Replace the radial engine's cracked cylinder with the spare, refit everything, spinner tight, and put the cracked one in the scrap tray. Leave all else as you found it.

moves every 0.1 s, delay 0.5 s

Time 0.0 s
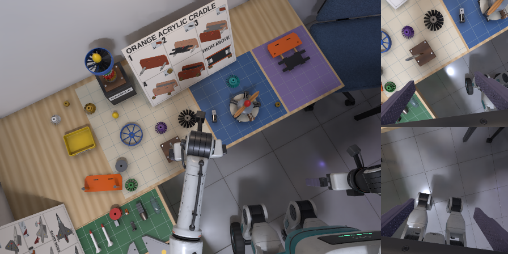C579 R620741255500600501599500510128e690694272 L505726273498600500600502509128e499662199

hold
B500500503
B501500512
B502500524
L499500499 B503500536
R499500500 B503500546
L499500499 B504500555
B504500563
B505501570
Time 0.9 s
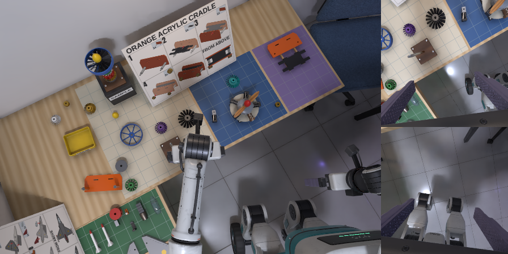C579 R618741255500600501599500513128e689694273 L503726271498600500599502511128e499662197

B505501574
B505500576
L500500499 B505500577
B505500575
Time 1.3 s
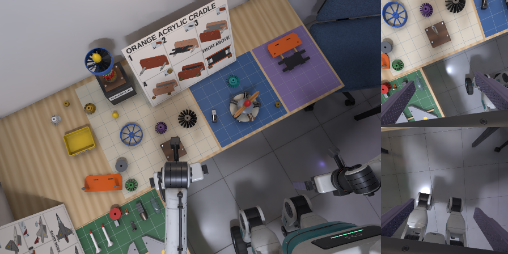C579 R607741255500600501596500527128e675694283 L490726253498600500597502526128e497662181

B505500572
B505500567
B505501560
L500500501 B504501551
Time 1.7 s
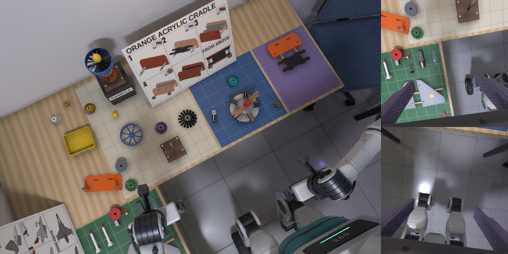C579 R589741251500600501588500548128e650694293 L476726223498600500588502547128e499662155

B503500542
B502500531
L501499501 B501500519
L500500501 B501500507
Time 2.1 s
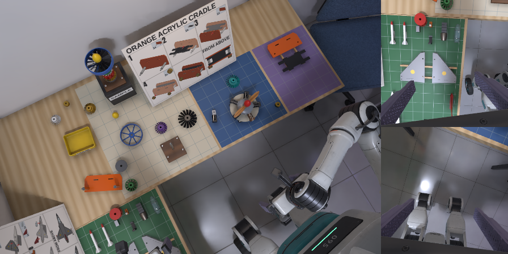C579 R574741244500600501575499566128e623694299 L469726192498600499576502565128e507662130

L500500502 B507500495
R501500501 B519500484
B532499473
B544498463
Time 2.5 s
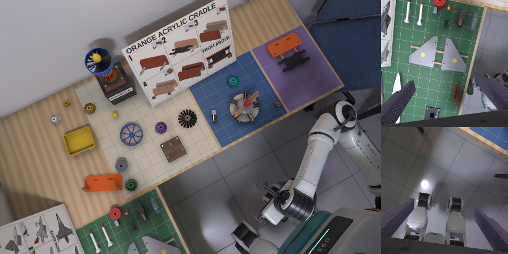C579 R566741239500600501567499574128e607694299 L468726175498600499568502573128e514662117

L499501502 B552498456
B558498451
L500500501 B561497448
B561497448
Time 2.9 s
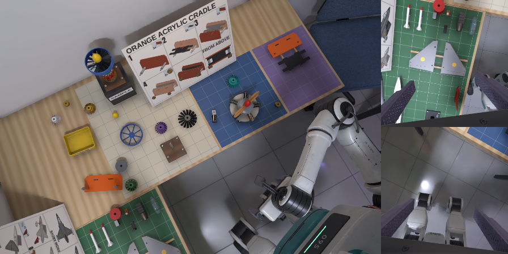C579 R564741244500600501569500573128e605694301 L464726183498600499570502572128e511662120

B558497451
B552498456
B543498463
B531499473
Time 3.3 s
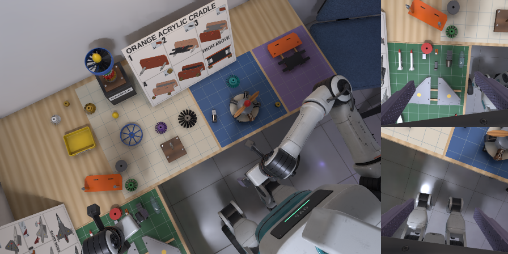C579 R556741268500600501578500562128e606694318 L449726222498600499579502561128e488662151

B518500484
L500499497
hold
hold
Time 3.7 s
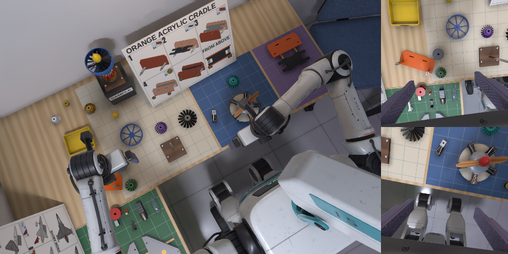C579 R552741295500600500586500550128e608694338 L440726264498600499587502549128e467662190

hold
hold
hold
hold
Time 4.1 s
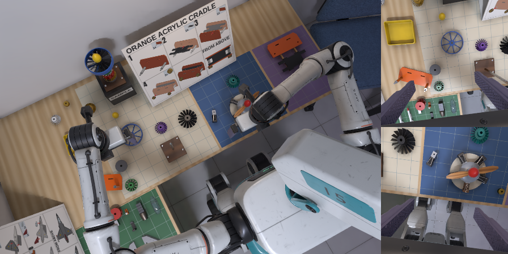C579 R552741302500600500588500547128e610694344 L438726277498600499589502546128e461662205

R500499500 L500499500
R500494500e500494500 L500494500e500494500
R500487500e500486500 L500486500e500486500
R500480500e500480500 L500479500e500480500
R500475500e500477500 L500475500e501478501
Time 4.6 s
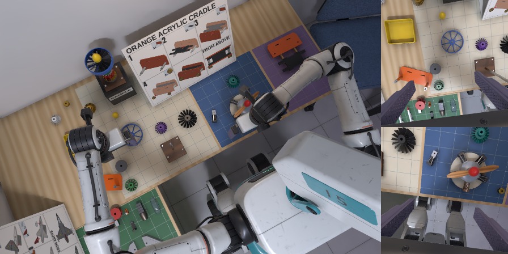C579 R552741302500600501588500547128e610694344 L438726275498600499589502546128e461662204

R500475500e500478500 L500476500e501478501
R500478500e500479500 L500478500e500479500
R500479500e500479500 L500479500e500479500
R500480500e500479500 L500480500e500479500
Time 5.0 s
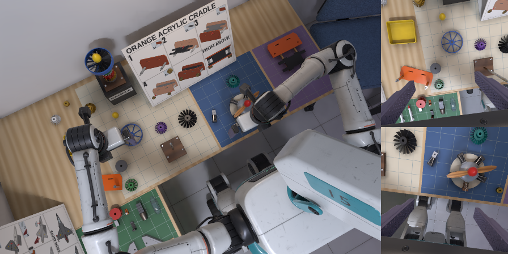C579 R552737302500600501588500547128e610691344 L438722276498600499589502546128e461659204

R500480500e500480500 L500480500e500479500
R500484500e500482501 L500484500e499481499
R500492500e500489501 L500492500e499488499
hold
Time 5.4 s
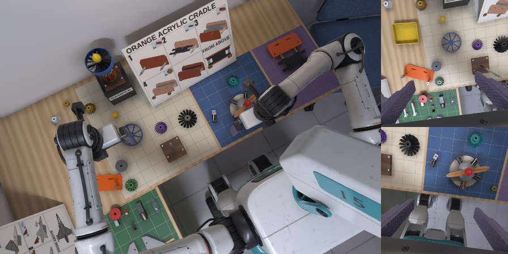C579 R552726302500600501588500547128e610681344 L438711276498600499589502546128e461649205

hold
hold
hold
hold
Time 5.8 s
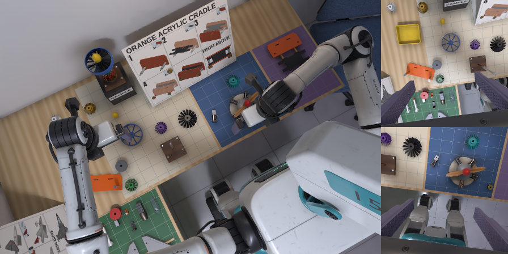C579 R552719302500600501588500547128e610672344 L438704276498600499589502546128e461640204

hold
L499500498500499500500
L497499496501498500500
L496499494502497499500
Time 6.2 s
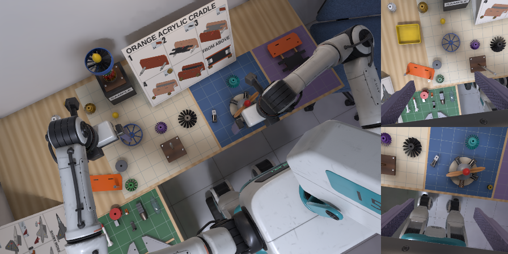C579 R552719302500600501588500547128e610671344 L438704276498600499589502546128e461639204

L494499491503496499500
L493499489503495498500e500505485
L493500488503495498500e501505484
L493501488504494498500e499510482
L493502487505493497500e499513480
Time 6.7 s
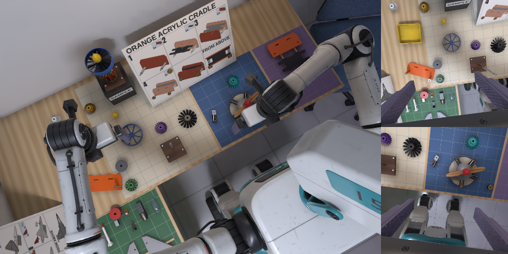C579 R552719302500600501588500547128e610671344 L437703274498600500588501548128e461640203

L494504486506493496500e499515479
L495506487506493495500e498519479
L497508490506494494500e497522481
L499510493506494493500e497524483
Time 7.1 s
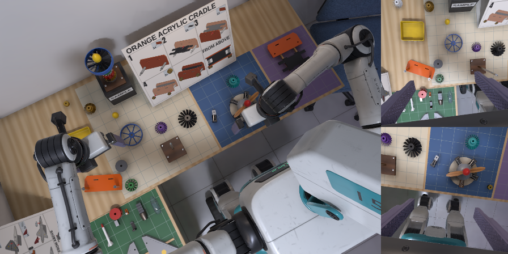C579 R552719302500600501588500547128e610671344 L434703270500600506584496554128e461643197

L502512496507495493500e496527485
L506513501507496493500
L509514506507498492500
L512514511507499491500e493533498
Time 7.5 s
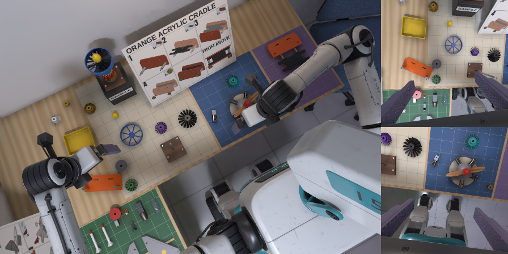C579 R552719302500600501588500547128e610671344 L432706264506599516577485562128e460650188

L516512517508501491500e492536502
L519511523507502492500e491535508
L523508527506504493500
L527506530506505493500e490530518
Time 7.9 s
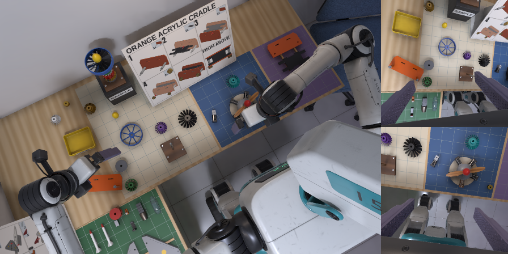C579 R552719302500600501588500547128e610671344 L434711263515595527570470564128e458662181

Re501499500 L529504532505506493500e491524523
L533503534503508494500e490519530
L537500535501509496500e490517537
L538499533499510497500e492512538
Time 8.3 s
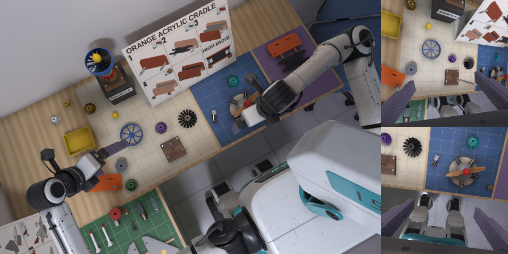C579 R552719302500600501588500547128e610671344 L441716272528589537567454559128e455677182

L538498529497510499500e493505542
L537497526495509501500e495500543
L535496523493509504500e497495544
L533495519493509506500e500491544
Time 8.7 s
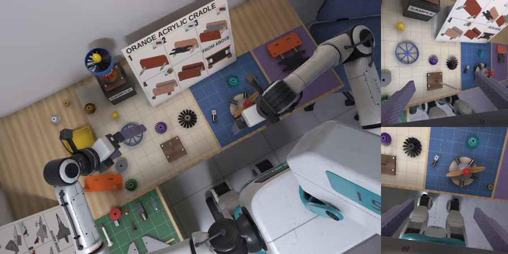C579 R552719302500600501588500547128e610671344 L455718286540583538568445549128e451688192

L530494516493508508500e502486540
L527494514493506510500e504481538
L522493512494505512500e505480535
Re501499500 L518491509495505512500e507477531
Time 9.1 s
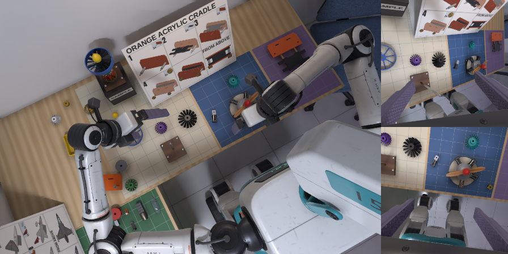C579 R552719302500600501588500547128e610671344 L471717299545585526574448542128e448691210

L515491507495504512500e509477528
L512491506496503512500e509478523
L509492506497502512500e509477518
L506492504498501511500e509478515
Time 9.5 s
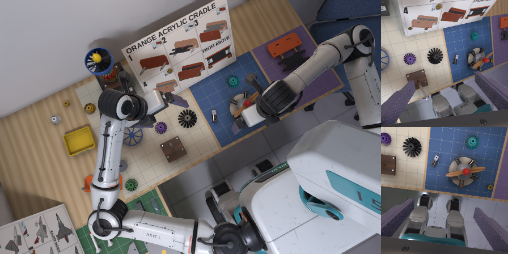C579 R552719302500600501588499547128e610671344 L483715306534593512585464539128e448685229

L504493503498501510500e509483514
L503494502498501509500e508486511
L502495502499500507500e507488509
L501495501500500505500e505490505
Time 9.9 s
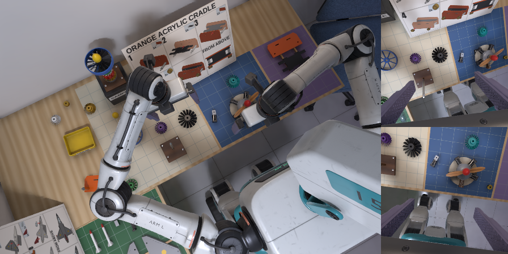C579 R552719302500600501588500547128e610671344 L489711309517599503592483535128e452675242

L500497500500500503500
L500499500
hold
hold
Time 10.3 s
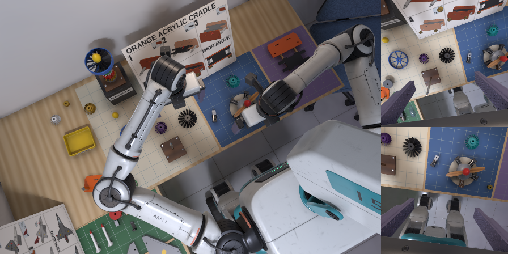C579 R552719302500600501588500547128e610671344 L491708310502600500594498535128e456667248

R500501501500503500460 L501501500500501500460
R500502503500508500460e505493500 L501502500501503500460e499496496
R500503505500515500460e508487500 L503503500502506499460e498494493
R501504507500522500500e509492501 L504504500503508499460
R502506509500531500500e510496502 L505506500504511499460
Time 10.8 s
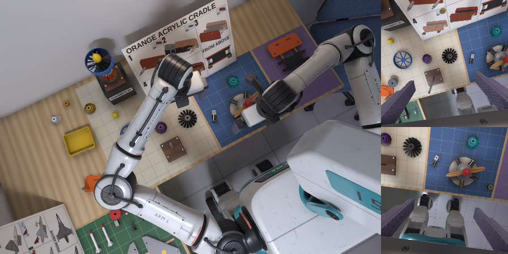C579 R552719302500600501588500547128e610671344 L491706310498600500594502535128e457664249

R502508511500538500460 L506508501505514498462
R503509512500543500460 L507509500506516498500
R503510513500546500472 L508510499506516498500
R503511515500548500500 L508510499505516498500
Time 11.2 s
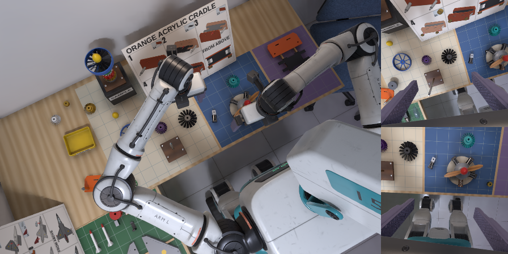C579 R552720303500600501593499536128e612668344 L492707310498600501595501530105e457663248

R503511517500549500500 L509512500505516498500
R503512516500549501500 L509513500506516498500
R504513515501548500500e512498501 L510512499506516498500
R504514515500548500500e512499501 L510513498505516498500
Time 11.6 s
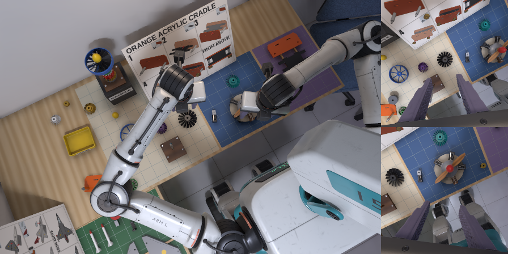C579 R554723307501600500598499481052e616667345 L494711311501600509599498510050e455666245

R503514516500548500500e510501501 L510514498505516498500
R503514516500548500500 L511514498506516498500
R502514514501549500500 L511514498506516498500
R502514513501549500500 L511514498506516498500
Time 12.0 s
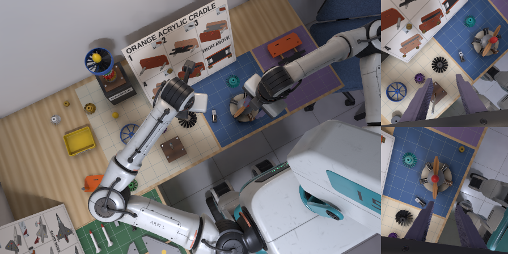C579 R555728314501600500560499420045e622667346 L498716311507598516599495486050e452671241

R502514512500548500500 L512514498505516498500
R502514510500548500500 L512514498505516498500
R502514509500549500500 L511514498506516498500
R501513506500549500500e502499500 L510513498506516498500
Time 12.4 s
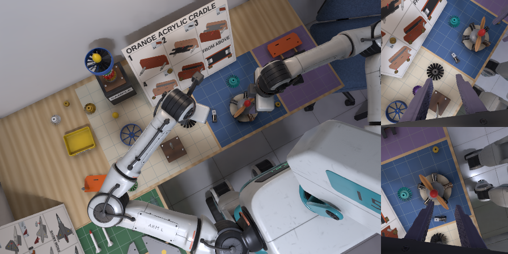C579 R556734320501600499491499400045e626668346 L503722310514597522592495461050e451676237

R501512504500548500500 L509512498505515498500
R500511502501548500500 L508511498504512499500
R499510501501548500500 L508511498503509499500
R499509500500545500500 L507509498502507499500
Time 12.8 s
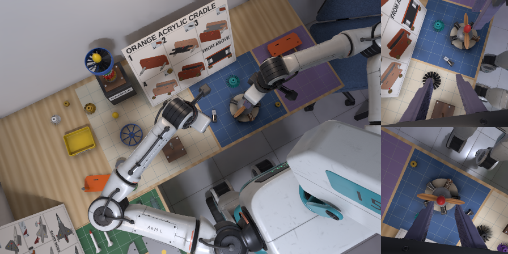C579 R557741325500600499426500432045e628669347 L508728310523594525580497440050e449681234

R500508500500541500500 L506508498502504500500
R500507500500534500500 L505507499501502500500
R500506500500526500500 L504506499
R500504500500518500500 L502504499
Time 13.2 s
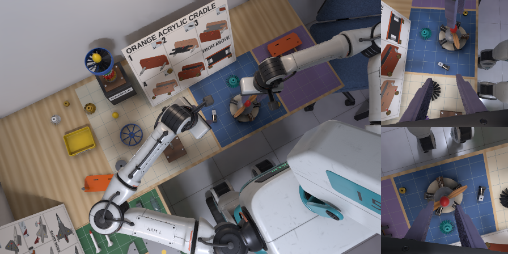C579 R556746327500600499400500499045e629670347 L513733309531591526564500423050e449686232

R500502500500511500500
R500501500500505500500
hold
hold
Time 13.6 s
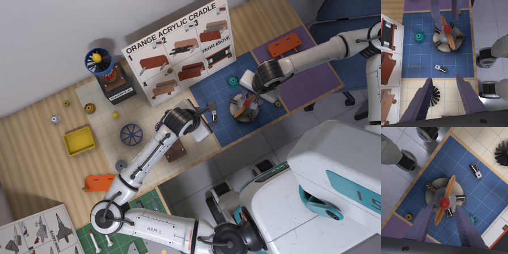C579 R556750327499600500418500557045e628671347 L515737309533591526559502419050e449688231

hold
R500502499
R500506499
R500510499
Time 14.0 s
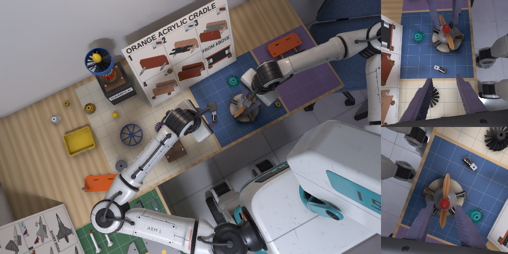C579 R556751328499600500430500572045e628671347 L516738308533590526558502419050e449688231

R500512500
R500514500
R500514500e497502500
R500510500e498502500
R500506501e499502500
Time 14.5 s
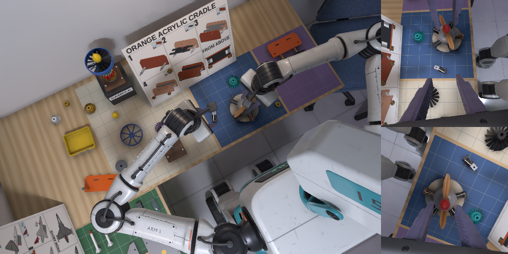C579 R556752327499600500430500572045e628672347 L516738308533591526559502419050e449688231

R500504500e499502500
hold
hold
hold
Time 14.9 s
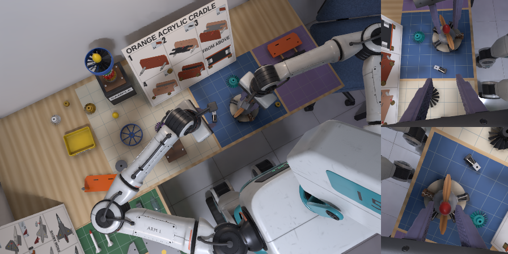C579 R556758327500600500430500572045e627674348 L516738308533591526559502419050e449688231

hold
R500500500500500500460
R500500500500500500460
R500500500500500500460
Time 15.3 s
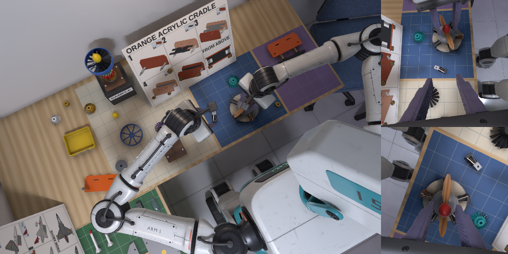C579 R556760327500600500430500572045e627675348 L516738308533591526559502419050e449688231

R500500500500500500460
R501500499500500500474
hold
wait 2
R501500499500495500500
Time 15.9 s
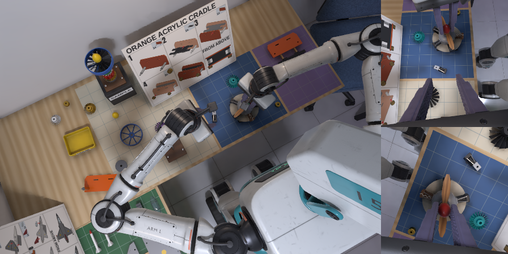C579 R556760328499600500430499572025e627675348 L516738308533591526559502419050e449688231

R501500499500489500500
R501499499500478500500
R501499499500468500500
R501499499500460500500
R501499499500455500500
R501499499500454500500
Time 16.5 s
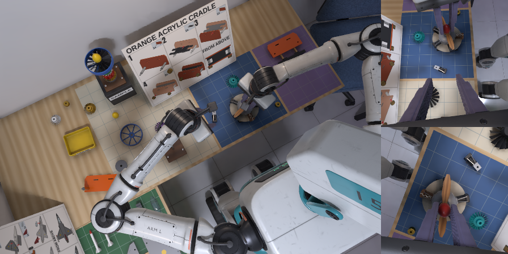C579 R556760328499600500429499570025e627675348 L516738308533591526559502419050e449688231

R501499500500454500500
R501499500500453500500e501499500
R501498500500453500500
R500498500500454500500
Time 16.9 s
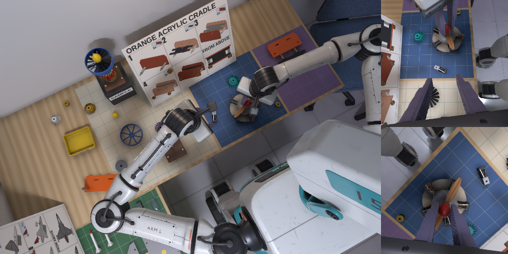C579 R556760327499600500406499534025e627675348 L516738308533591526559502419050e449688231

R500498500500455500500
R500498500500459500500
R500498500500465500500
R499498500500475500500e500497500
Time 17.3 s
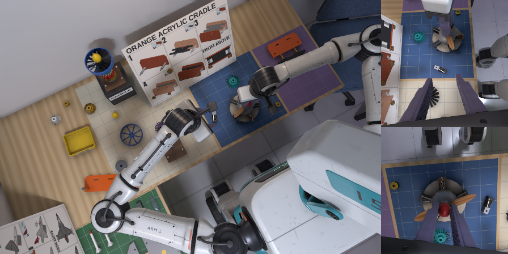C579 R557760327499600499406499465025e628676348 L516738308533591526559502419050e449688231

R499498499500485500500
R499498499500493500500
hold
hold
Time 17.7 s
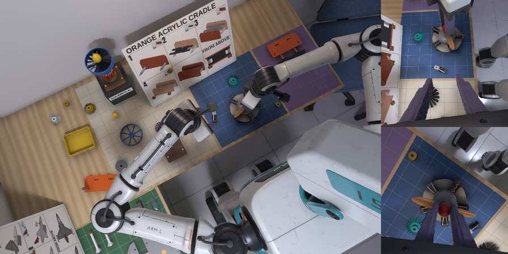C579 R558760327500600499448499414025e628677348 L516738308533591526559502419050e449688231

R500498499500496500500
R500499499500490500500
R500499499500482500500
R499499500500473500500
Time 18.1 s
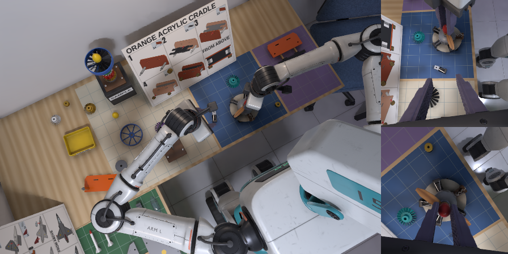C579 R558760327500600499472499404025e628676348 L516738308533591526559502419050e449688231

R499499500500464500500
R500499500500457500500
R500498500500454500500e501498500
R500498500500453500500
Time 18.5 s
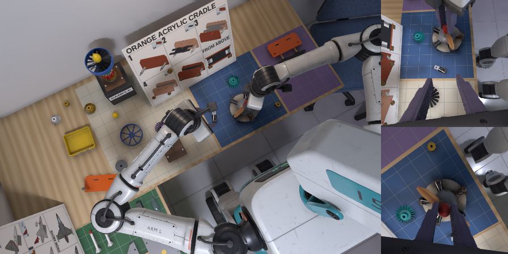C579 R558760327500600499480499402025e628676348 L516738308533591526559502419050e449688231

R500498500500452500500
R499498499500452500500
R499498499500452500500
R499498499500452500500e500498500
